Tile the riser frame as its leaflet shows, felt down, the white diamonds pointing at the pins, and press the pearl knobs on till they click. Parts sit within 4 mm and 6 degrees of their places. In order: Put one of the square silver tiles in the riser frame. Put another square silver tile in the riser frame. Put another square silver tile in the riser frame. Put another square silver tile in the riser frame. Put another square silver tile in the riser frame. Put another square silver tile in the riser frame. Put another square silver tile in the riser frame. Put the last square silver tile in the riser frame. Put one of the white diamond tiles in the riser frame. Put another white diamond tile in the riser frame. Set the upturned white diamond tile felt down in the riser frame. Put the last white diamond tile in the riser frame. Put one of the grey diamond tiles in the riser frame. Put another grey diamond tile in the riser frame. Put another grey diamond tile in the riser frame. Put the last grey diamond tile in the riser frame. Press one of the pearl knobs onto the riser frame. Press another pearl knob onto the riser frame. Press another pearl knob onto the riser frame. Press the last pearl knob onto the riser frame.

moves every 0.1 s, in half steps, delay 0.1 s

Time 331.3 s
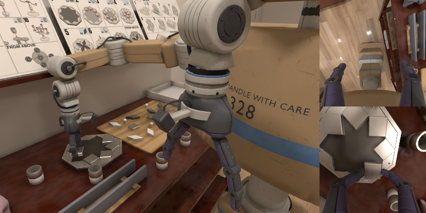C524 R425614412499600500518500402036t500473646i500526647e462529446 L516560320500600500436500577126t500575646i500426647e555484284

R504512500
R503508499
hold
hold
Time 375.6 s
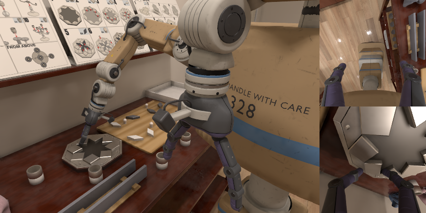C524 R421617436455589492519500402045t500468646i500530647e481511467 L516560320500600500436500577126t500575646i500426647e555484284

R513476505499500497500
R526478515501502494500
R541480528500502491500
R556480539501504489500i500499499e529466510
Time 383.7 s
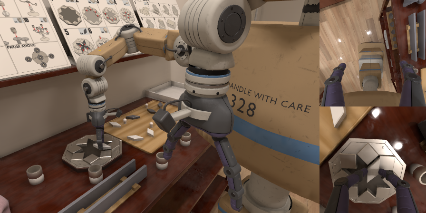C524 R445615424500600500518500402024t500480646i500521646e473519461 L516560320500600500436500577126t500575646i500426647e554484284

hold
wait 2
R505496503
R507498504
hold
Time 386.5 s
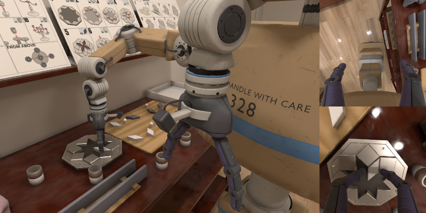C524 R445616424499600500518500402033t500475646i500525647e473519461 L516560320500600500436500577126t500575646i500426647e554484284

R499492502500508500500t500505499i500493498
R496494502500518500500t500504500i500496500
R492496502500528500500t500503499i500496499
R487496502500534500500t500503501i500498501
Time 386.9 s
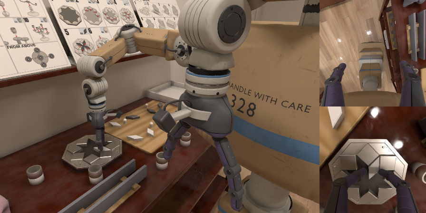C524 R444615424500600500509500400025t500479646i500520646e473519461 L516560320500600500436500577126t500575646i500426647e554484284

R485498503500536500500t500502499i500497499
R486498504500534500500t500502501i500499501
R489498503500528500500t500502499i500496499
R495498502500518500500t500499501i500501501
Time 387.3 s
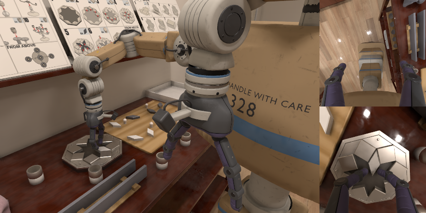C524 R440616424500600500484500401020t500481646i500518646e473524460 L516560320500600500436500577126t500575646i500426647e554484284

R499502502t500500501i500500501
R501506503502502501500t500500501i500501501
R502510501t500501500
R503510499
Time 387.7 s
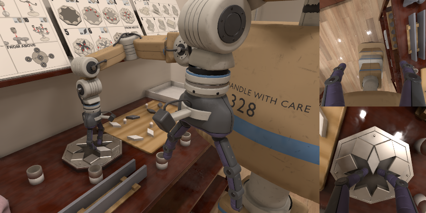C524 R439617425500600500479500402020t500481647i500518647e473528460 L516560320500600500436500577126t500575646i500426647e554484284

R504508500
R504504500
hold
hold
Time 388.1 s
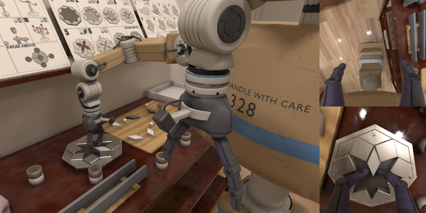C524 R439619424500600500479500402020t500482646i500518647e473529460 L516560320500600500436500577126t500575646i500426647e554484284

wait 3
R506498501
R509498500499502502500
R512496500
R512494500
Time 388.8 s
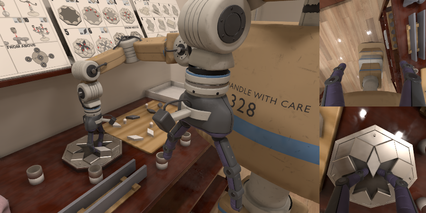C524 R440620424499600500478500402020t500482646i500518647e473527460 L516560320500600500436500577126t500575646i500426647e554484284

R510496499
R509496500
hold
hold
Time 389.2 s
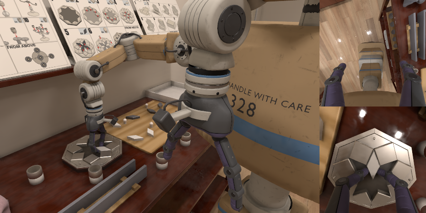C524 R441619424499600500478500402020t500482646i500518647e473526460 L516560320500600500436500577126t500575646i500426647e554484284

hold
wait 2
R503488499t500498500i500502500
R503478499
R502470501
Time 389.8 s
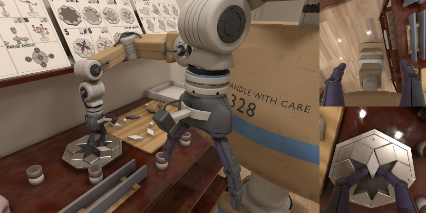C524 R441618424499600500478500402022t500480646i500519647e473524460 L516560320500600500436500577126t500575646i500426647e554484284

R502468504
R510472510500504500500
R524478518501510503500t500497500i500502500
R541482528501516503500
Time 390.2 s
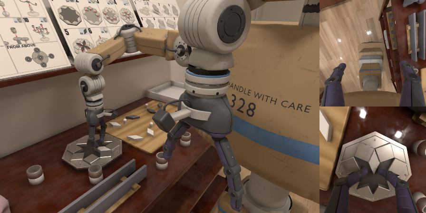C524 R442613425499600500476500403024t500480646i500520647e473518461 L516560320500600500436500577126t500575646i500426647e554484284

R556480539502520504500t500495500i500505500
R569480548502522504500
R580482557500522504500t500496500i500505500
R584488559500522504500t500496500i500504500
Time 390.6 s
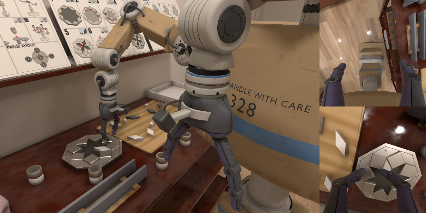C524 R454610434496600503462501407033t500475646i500524647e478499461 L516560320500600500436500577126t500575646i500426647e554484284

R584492559502520504500
R584498562502520504500
R584502564501522503500
R584508564501522503500
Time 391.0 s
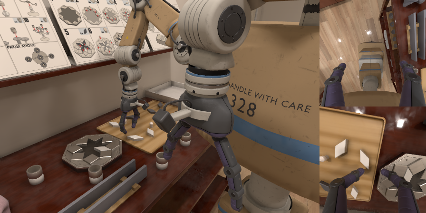C524 R473610448493600505447500415040t500471646i500528647e490486463 L516560320500600500436500577126t500575646i500426647e554484284

R580514562502520504500e538500519
R573522553502520504500
R561526542503520502500
R543524529503516502500
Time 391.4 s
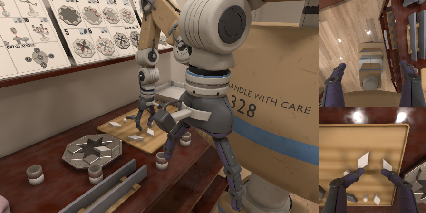C524 R486613458491599507436500423040t500471646i500528647e495487466 L516560320500600500436500577126t500575646i500426647e554484284

R527522518502510501500
R515520511502506501500
R507518504
R502516501
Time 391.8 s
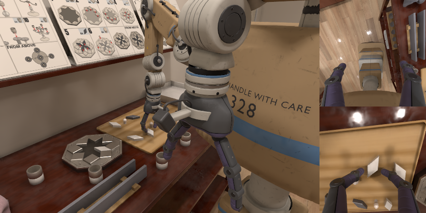C524 R490619461491599509431500428040t500471646i500528647e495493469 L516560320500600500436500577126t500575646i500426647e554484284

R501514498
R501510498
R500504500
R502500501
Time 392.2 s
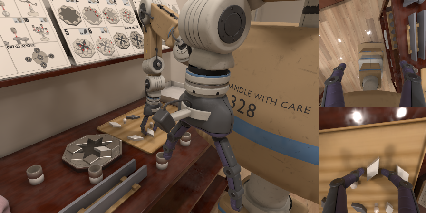C524 R490622461491599509431500428040t500471646i500528647e493495470 L516560320500600500436500577126t500575646i500426647e554484284

hold
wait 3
R504498498
hold
R505496498
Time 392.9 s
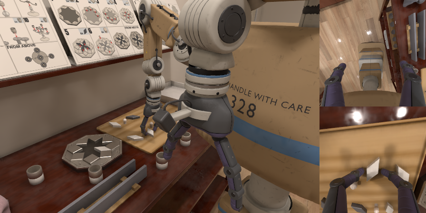C524 R490622461491599509431500428040t500471646i500528647e493496470 L516560320500600500436500577126t500575646i500426647e554484284

hold
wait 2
Rt500506500i500494500
hold
Rt500506500i500494500
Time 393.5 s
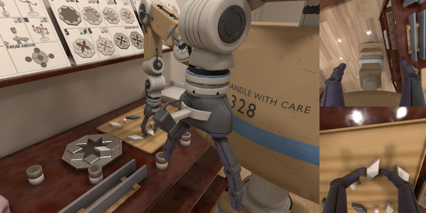C524 R490622461491599509431500428038t500472646i500527647e493496470 L516560320500600500436500577126t500575646i500426647e554484284

Rt500506500i500494500
Rt500506500i500494500
Rt500502499i500497499
Rt500504498i500493497
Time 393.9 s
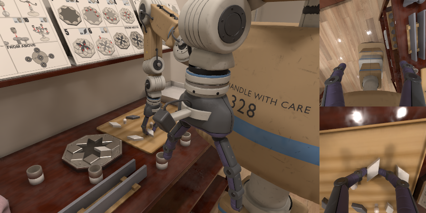C524 R490622461491599509431500428026t500479647i500521648e493496470 L516560320500600500436500577126t500575646i500426647e554484284

Rt500507497i500488495
Ri500489496
hold
Rt500508498
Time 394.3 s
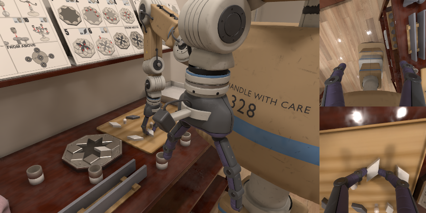C524 R490622461491599509431500428024t500479646i500520646e493496470 L516560320500600500436500577126t500575646i500426647e554484284

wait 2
R503492499
R503484499
R503474499
R503470499
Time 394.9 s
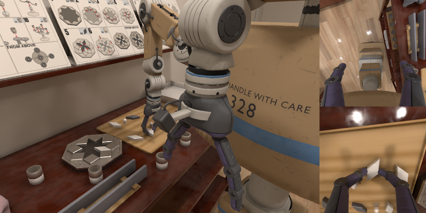C524 R490620461491599509431500428024t500479646i500520646e494493469 L516560320500600500436500577126t500575646i500426647e554484284

R495470497500506500500
R483472490500512500500
R468470484500520500500
R454470476500524500500
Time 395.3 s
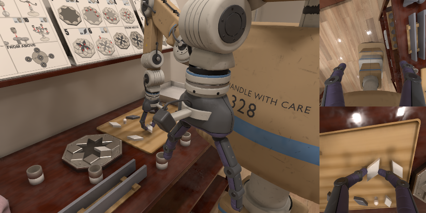C524 R488615460491599509428500431024t500479646i500520646e495489468 L516560320500600500436500577126t500575646i500426647e554484284

R438472467500524500500
R427476459500524500500
R419484456500526500500
R419492456499526502500
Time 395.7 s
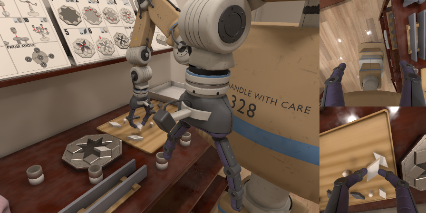C524 R473609453494599511416501446024t500479646i500520646e489487463 L516560320500600500436500577126t500575646i500426647e554484284

R415496456499526502500
R412498457500524500500
R412498457500524500500
R415498456501524503500
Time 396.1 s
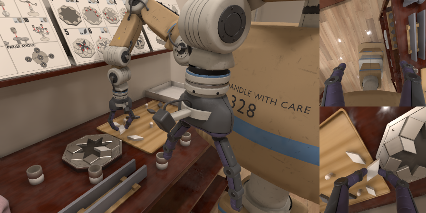C524 R455609444496599511407501462024t500479646i500520646e480496461 L516560320500600500436500577126t500575646i500426647e554484284

R422500460501524503500
R435502465501524503500
R453504473499518502500
R470506480500512500500e483574497
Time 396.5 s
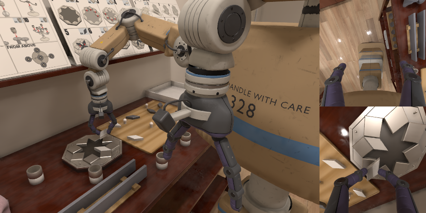C524 R440610437498599512403500477024t500479646i500520646e474508460 L516560320500600500436500577126t500575646i500426647e555484284

R487510490502506501500
R501514498
R503512499
R504510500
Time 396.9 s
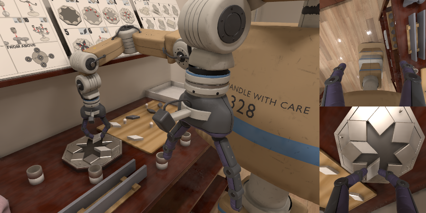C524 R436613435499599513401501483023t500479646i500520646e472519459 L516560320500600500436500577126t500575646i500426647e555484284

R504504500499500502500
R503498499
hold
hold
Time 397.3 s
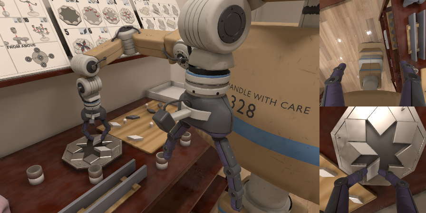C524 R435615434498599512401500483023t500479646i500520646e472519459 L516560320500600500436500577126t500575646i500426647e555484284

hold
hold
hold
R505494503
hold
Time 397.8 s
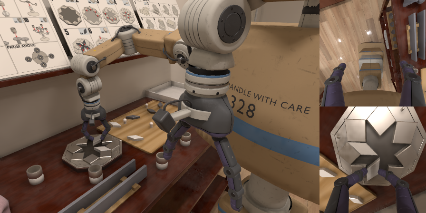C524 R435615434498599512401500483023t500479646i500520646e472520459 L516560320500600500436500577126t500575646i500426647e555484284

hold
hold
R509494500e498488495
hold
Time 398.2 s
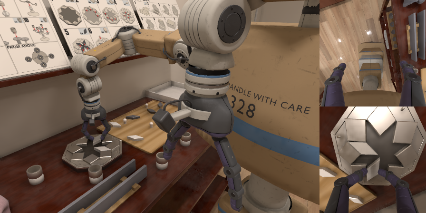C524 R436615434498599512401500483023t500479646i500520646e472519459 L516560320500600500436500577126t500575646i500426647e555484284

R509494500e498488496
R508496502
R508498502e497488494
R506500501
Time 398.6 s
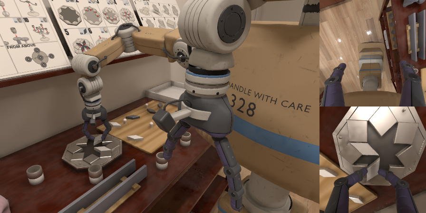C524 R436615434498599512401500483023t500479646i500520646e471517459 L516560320500600500436500577126t500575646i500426647e554484284

R503498502t500508497i500491498e495488493
R503498502
R504500500
R504500500
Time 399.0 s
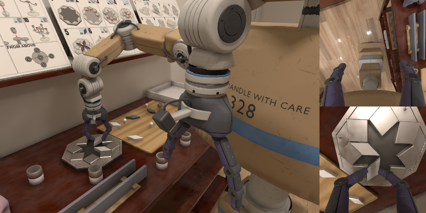C524 R436616434498599512401500483024t500480646i500521647e471515458 L516560320500600500436500577126t500575646i500426647e555484284

hold
hold
R504496500
hold
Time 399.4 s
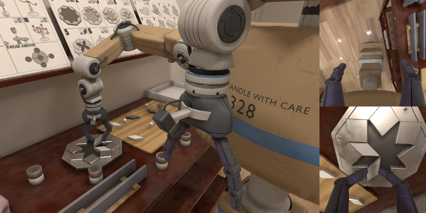C524 R436616434498599512401500483024t500480646i500521647e471515458 L516560320500600500436500577126t500575646i500426647e555484284

hold
hold
Rt500503499i500494499
Rt500499500i500499500
Rt500498500i500502500
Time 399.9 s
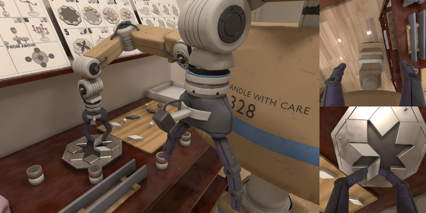C524 R436616434498599512401500483024t500480646i500521647e471516458 L516560320500600500436500577126t500575646i500426647e555484284

Rt500496500i500504500
Rt500496500i500505500
hold
Ri500501499
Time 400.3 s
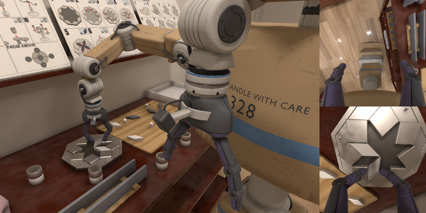C524 R436616434498599512401500483034t500474646i500525647e471516458 L516560320500600500436500577126t500575646i500426647e555484284

Rt500499500
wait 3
R503494502
R503492502t500501500i500499500
R503492499499508502500t500505499i500493499
R503494495496518502500t500503500i500497500
R502496492495526504500t500503499i500495499e502502504
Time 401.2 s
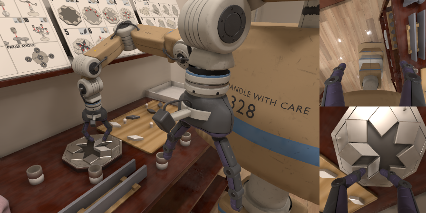C524 R436616434498599512401499487028t500477646i500522646e471516458 L516560320500600500436500577126t500575646i500426647e555484284

R501496489494532506500t500502500i500498500
R500494488493534505500i500496499
R500496488493534505500i500500501
R500496491494526506500t500502499i500496499
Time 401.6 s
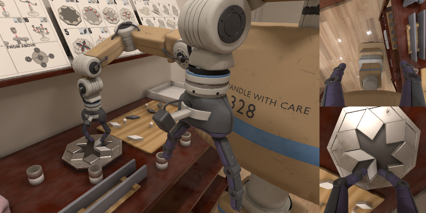C524 R435616432497600508401496510022t500479646i500519646e472517459 L516560320500600500436500577126t500575646i500426647e555484284

R501496494495518504500t500499501i500501501
R502500497t500500501
R503508499500502500500
R504510500e500532504
